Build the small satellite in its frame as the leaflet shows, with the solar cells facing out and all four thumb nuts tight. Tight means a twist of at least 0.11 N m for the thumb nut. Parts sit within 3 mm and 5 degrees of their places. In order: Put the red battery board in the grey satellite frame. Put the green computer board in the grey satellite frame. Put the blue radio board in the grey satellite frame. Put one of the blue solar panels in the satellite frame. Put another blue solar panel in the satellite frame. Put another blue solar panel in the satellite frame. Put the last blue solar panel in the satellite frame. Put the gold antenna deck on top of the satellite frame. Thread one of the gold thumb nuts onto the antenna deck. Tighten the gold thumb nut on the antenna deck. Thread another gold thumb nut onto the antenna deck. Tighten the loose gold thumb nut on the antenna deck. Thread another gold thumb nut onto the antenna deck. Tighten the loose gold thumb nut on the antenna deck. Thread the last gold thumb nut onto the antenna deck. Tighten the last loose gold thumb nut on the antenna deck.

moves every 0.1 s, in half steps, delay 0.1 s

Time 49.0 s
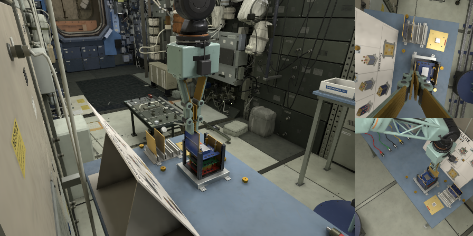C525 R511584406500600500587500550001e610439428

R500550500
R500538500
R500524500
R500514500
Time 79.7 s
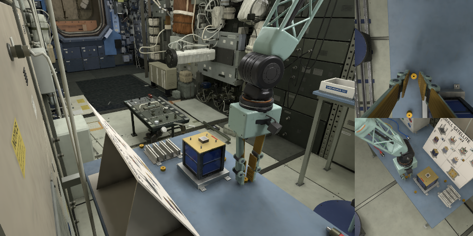C525 R554620399500600500406500465029e615436417

hold
hold
hold
hold
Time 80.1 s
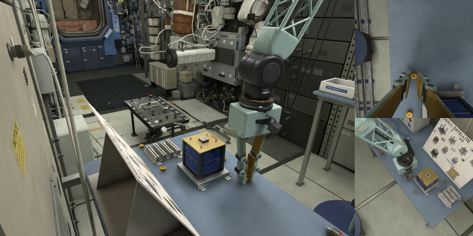C525 R554620399500600500406500465016e615436417

R500500500500500500493
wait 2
R498476500500496500500
R494450503500488500500
R485424510500468500500
R474412514500446498500
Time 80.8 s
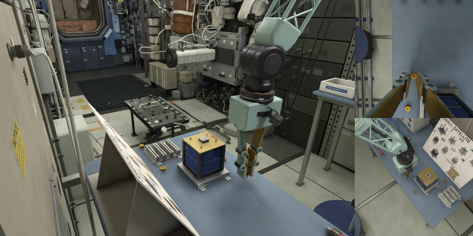C525 R553610399499600500411499454016e620430420

R468404516500436498500
R466404519502434498500
R460410521502432500500
R455418524502432500500
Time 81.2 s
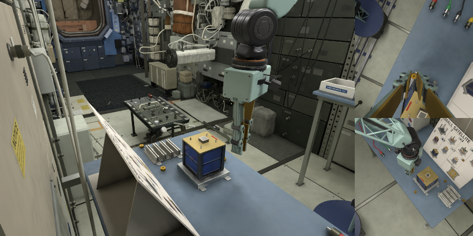C525 R544587404499600500450499413016e626421425

R445438527500434500500
R441466530500440500500
R447496527500456500500
R460516521500472500500
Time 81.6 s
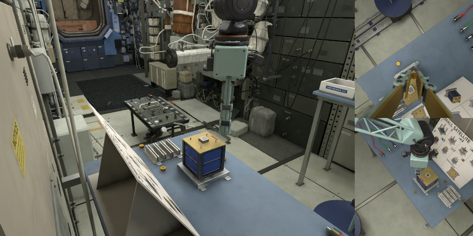C525 R534580409501600499485499401016e624423430

R477526511502484502500
R493528505
R500516500
R500504500
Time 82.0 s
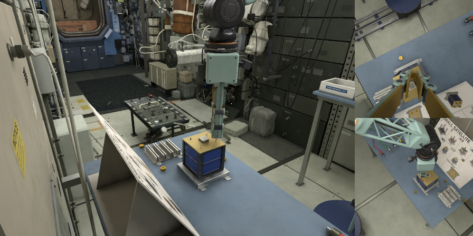C525 R531586411501600500492500400016e620426430

hold
hold
R500504500
R500506500
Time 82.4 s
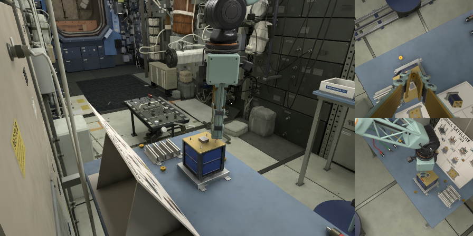C525 R531586411500600500492500400016e620426430

R500508500
R500508500
R500512500
R500514500
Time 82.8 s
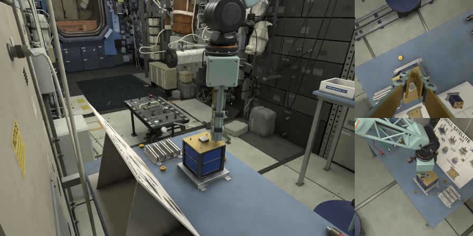C525 R531588411500600500492500400016e619427430

hold
hold
R502504500500504512506
R504502499501510522500
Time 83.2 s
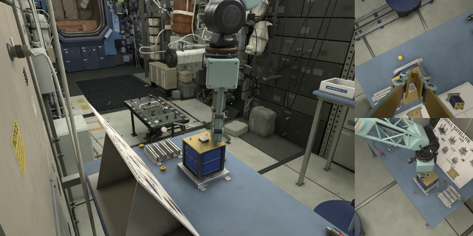C525 R531589411494600499490499401016e620426430

R506500501499516526500
R506500499499522520500
R506498499496528513500
R506498497495534507500
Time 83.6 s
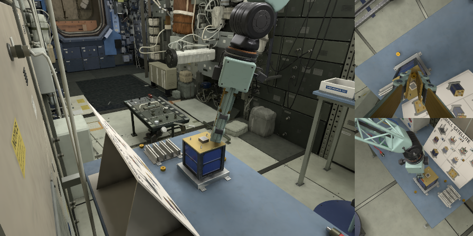C525 R532589411477597501472494404016e628419429

R504498499490550503500
R504500499484568500500
R502500500480576499500
R502500500480576501500
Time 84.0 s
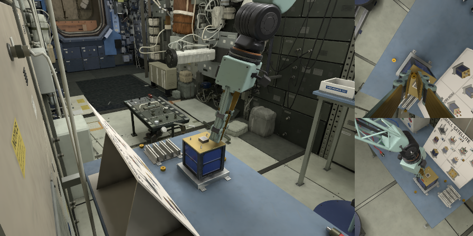C525 R532589411477597501435485426017e629419429

R502500500480578501500
R502500500482578500500
R502500500482576500500
R502500500480576501500
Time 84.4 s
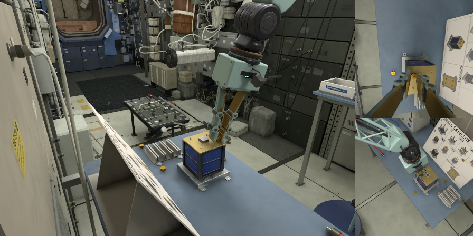C525 R532589411477597502405478477017e629419428

R502500500480578501500
R500500500480578501500
R500500500482578500500
R500500500482576502500
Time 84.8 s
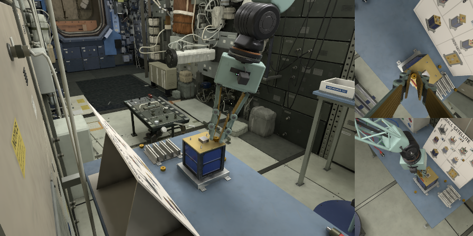C525 R532588411476597501410478538017e629419429

R500500500482576500500
R500500500482576500500
R500500500480576501500
R500500500480576501500
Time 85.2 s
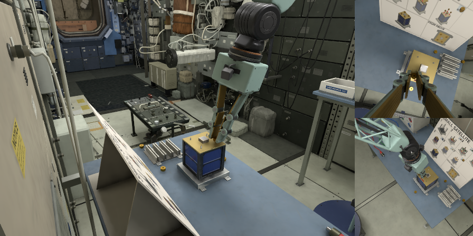C525 R532588411476597501447486584016e629418429

R500500500482576500500
R500502500482578500500
R500502500482578502500
R500500500480576501500
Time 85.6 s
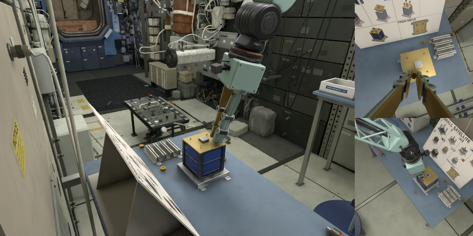C525 R532589411475597501503500600016e629418428

R500500500480576499500
R500500500480576501500
R500500500480578503500
R500500500482578500500
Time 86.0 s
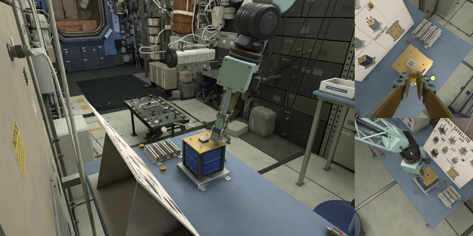C525 R532589411476597501558514580017e629418429

R500500500480578499500
R500500500480576501500
R500500500480576503500
R500500500482578500500
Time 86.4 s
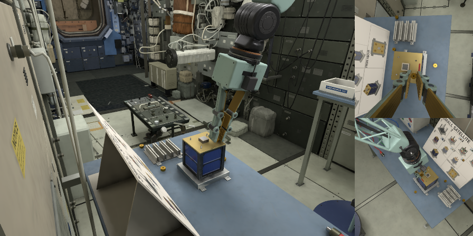C525 R532589411476597501594523524017e629418429

R500500500482578500500
R500500500480576501500
R500500500480576503500
R500500500482578500500
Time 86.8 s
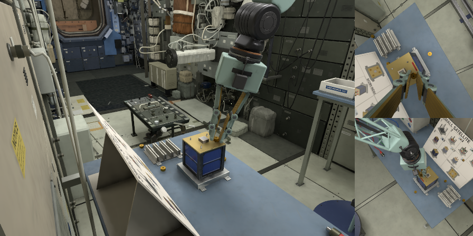C525 R532588411477597500593522471017e629418429

R500500500484578500500
R500502500480576501500
R502502500480576503500
R500502500486554502500
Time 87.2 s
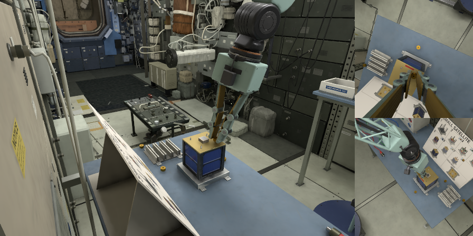C525 R532588411476597500560515421016e629418429

R500500500496522499500
hold
hold
R500502500500500502510
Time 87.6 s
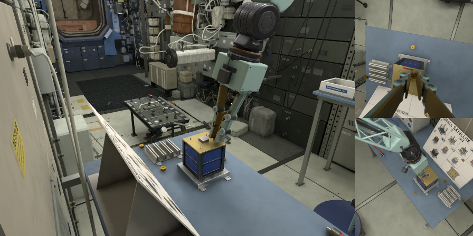C525 R532588411477597500552513416016e629418429

R500502500500502500509
hold
hold
R500498500504490499500
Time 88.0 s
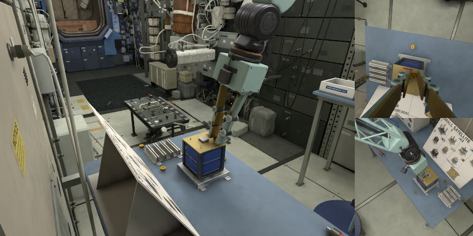C525 R532589411476597501551513415026e629419429

R500498500510458499500
R500498500516432500500
R500498500518422500500
R502500498520420499500
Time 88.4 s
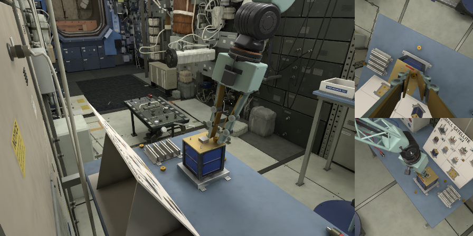C525 R532588411477597501582520447025e629418429

R500500500520420499500
R500500500518422500500
R500500502518422500500
R500500500520422499500
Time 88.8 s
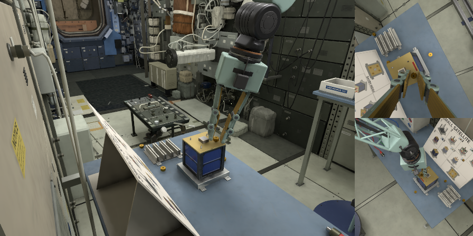C525 R532588411476597501597524506025e629418429

R500500500520422499500
R500500500520420499500
R500500502518420500500
R500500500518422498500
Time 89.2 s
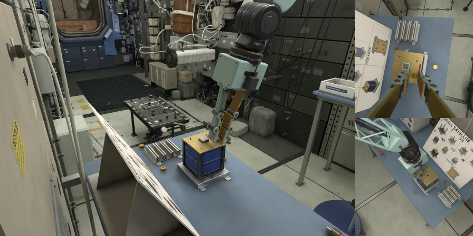C525 R532588411476597501570517570025e629418429

R500500500520422497500
R500502498520422499500
R500500500518422500500
R500500500518422500500
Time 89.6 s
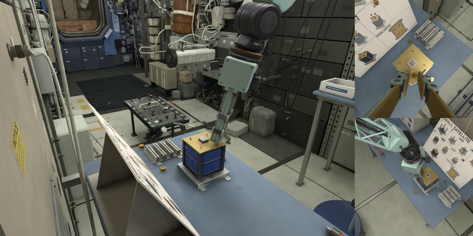C525 R532588411477597501525505597025e629418429

R500500500518422500500
R500500500520422499500
R500500502520420499500
R500500500518420500500
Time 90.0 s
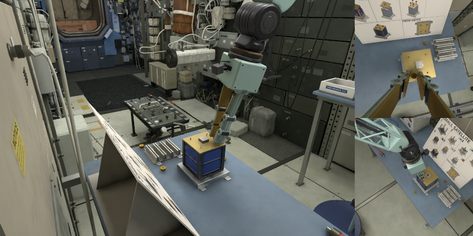C525 R532588411477597501465491593025e629418429

R500500500518422500500
R500500500520422499500
R500500500520422499500
R500500500518422500500
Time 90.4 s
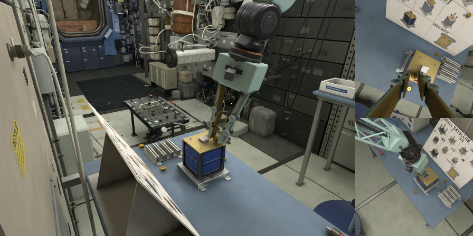C525 R532588411476597501415479548025e629418429

R500500500518422500500
R500500500520422499500
R500500500520422499500
R500500500518420500500
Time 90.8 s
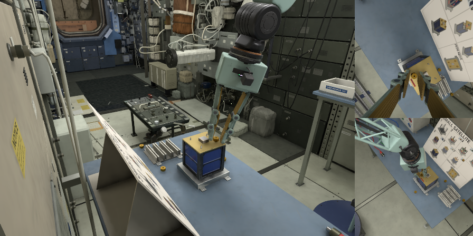C525 R532588411476597501403476496025e629418429

R500500500518420500500
R500500500520422499500
R500500500520422499500
R500500500520422499500
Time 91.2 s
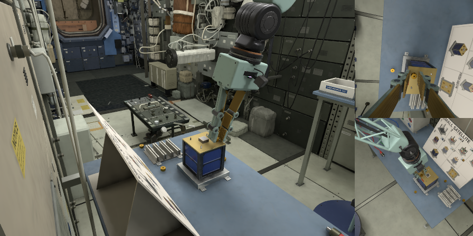C525 R532588411476597501424482438025e629418429

R500500500518422500500
R500500500518422498500
R500502502518428498500
R500502500512454500500
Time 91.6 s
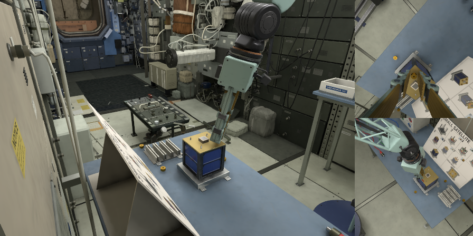C525 R532589411477597501476495403025e629419429

hold
hold
R500500500500502500488
hold
hold
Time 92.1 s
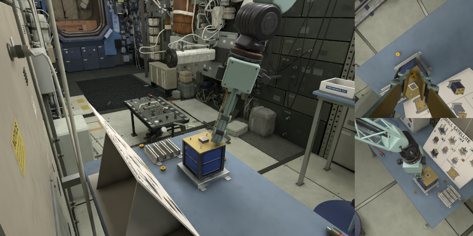C525 R532589411476597501478496403025e629418428

hold
hold
hold
R500500500498504500496
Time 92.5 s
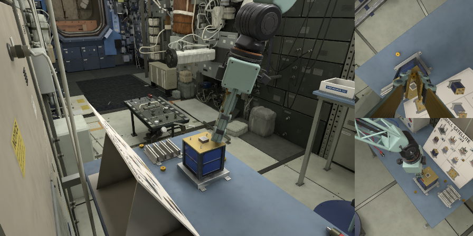C525 R532589411476597501478496403016e629418428

R500500500490532499500
R500500500484564500500
R500500500482578500500
R500500500482580502500
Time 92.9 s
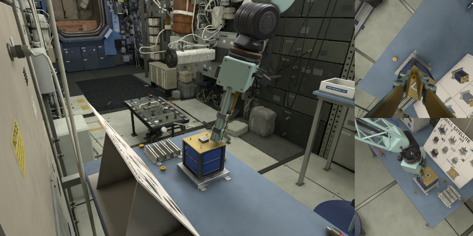C525 R532589411477597502442487420016e629419428

R500500500480578501500
R500500500478578501500
R500500502480580501500
R500500502482580502500
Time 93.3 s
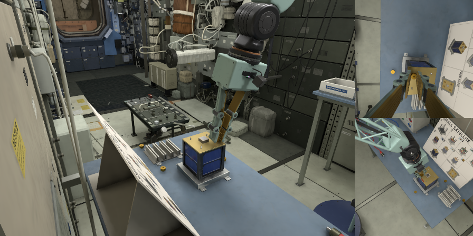C525 R532589411477597500407478470017e629419429

R500500502482578500500
R500500500480578501500
R500500502480580501500
R500500502482580500500
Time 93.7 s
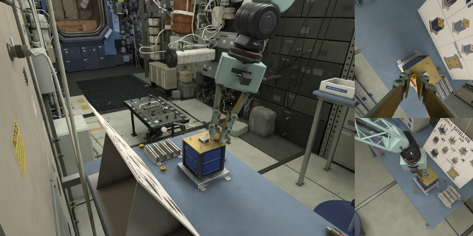C525 R532588411477597500408478532017e629419429

R500502502482578500500
R502502500480578501500
R502502500480580501500
R500502500482580500500
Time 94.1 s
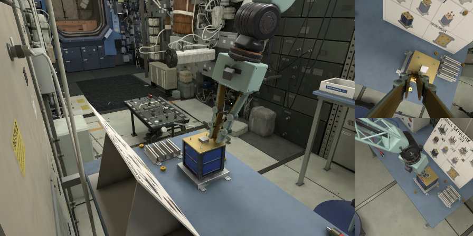C525 R532589411476597500450487585016e629418429

R500502500482578498500
R500500500482578500500
R500500500480580501500
R500500500480580501500
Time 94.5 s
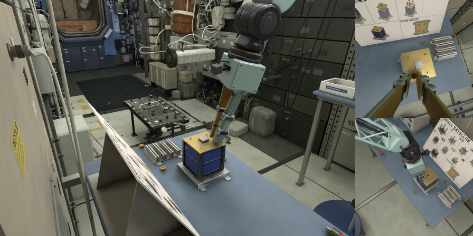C525 R532589411476597501500499600016e629419429

R500500500480578501500
R500500500480578503500
R500500500480578501500
R500500500480580499500
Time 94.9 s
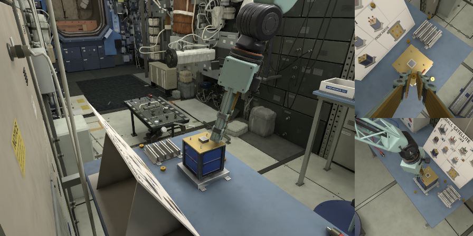C525 R532589411476597501556513581016e629418429

R500500500480580499500
R500500500482578502500
R500500500480578503500
R500500500480580501500
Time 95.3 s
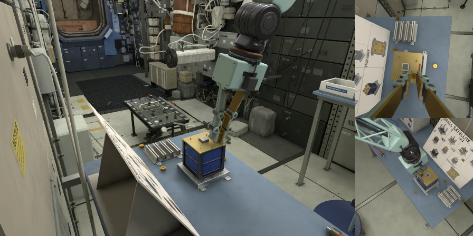C525 R532589411476597501592522532017e629419428

R500500500480580501500
R500502500480578501500
R500502500482578502500
R500502500480578503500
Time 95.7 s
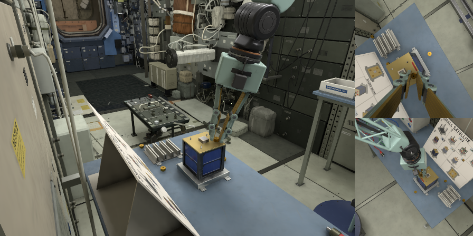C525 R532589411476597501590522463017e629419429

R500502500480578501500
R500502500480578501500
R500502500482578500500
R500502500490552499500
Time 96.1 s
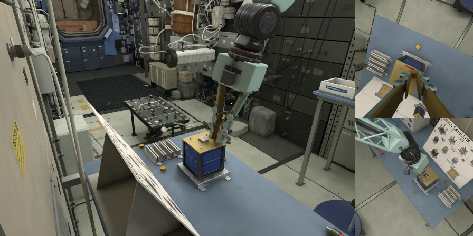C525 R532589411476597501559515420016e629418429

R500502500494520499500
hold
hold
R500500500502500502510
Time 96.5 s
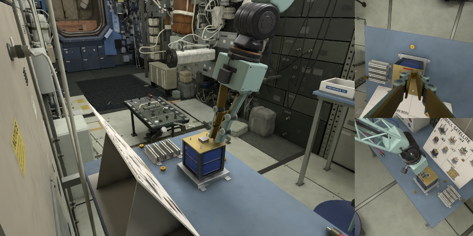C525 R532589411476597500551513415016e629418429

R500500500502500500509
hold
hold
R502500500502496500500
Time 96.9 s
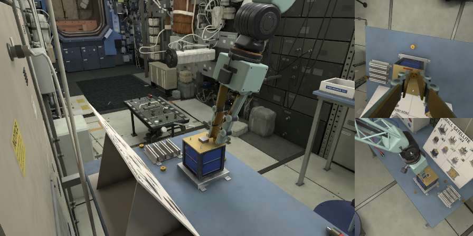C525 R532589411476597501552513415025e629419429

R500500500508472499500
R500500500514442500500
R500498500518424500500
R500498500518420500500
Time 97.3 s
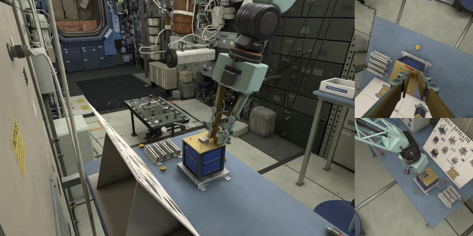C525 R532588411476597501583521448025e629418429

R500500500520422499500
R500502500520422499500
R500500500518420498500
R500500502518422498500
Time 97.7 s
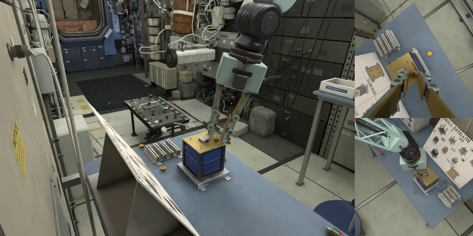C525 R532589411477597501597523500025e629418429

R500500500518422500500
R500500498520422499500
R500500500520420499500
R500500500518422500500
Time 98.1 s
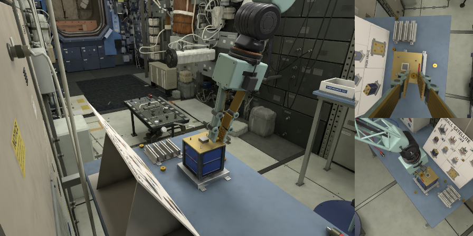C525 R532589411477597501574517565025e629419429

R500498500518422500500
R500500500520422499500
R500500500520422499500
R500500500518422500500
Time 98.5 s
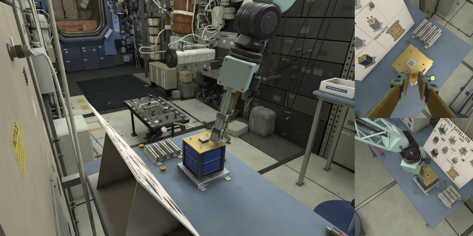C525 R532588411476597501524505597025e629418429

R500500500518420500500
R500500500520420499500
R500500500520422499500
R500500500518422500500
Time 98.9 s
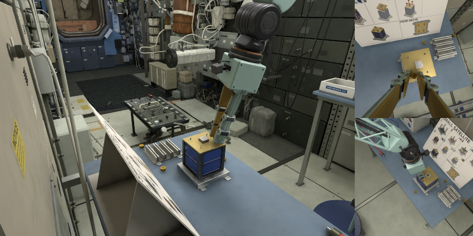C525 R532588411476597501464490593025e629418429

R500500500518422500500
R500500500520422499500
R500500500520422499500
R500500500520422499500
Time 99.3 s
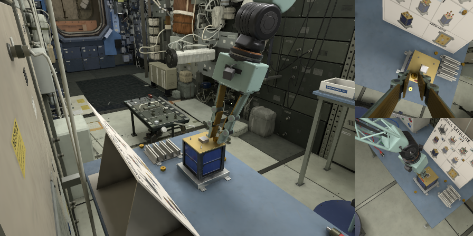C525 R532588411476597501422480560025e629418429

R500500502520420499500
R500500500518420498500
R500500500518422498500
R500500500518422500500
